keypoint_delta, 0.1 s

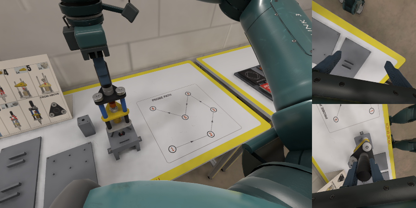R -130 207 300, 0 100 0, 38 0 -93, 28. L -433 388 -14, 0 100 0, -74 0 -68, 110. Base. Head -26 46. Camera 1355, 0 72 70, 100 0 0

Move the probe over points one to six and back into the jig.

R501503499511500474490500526 L500500500
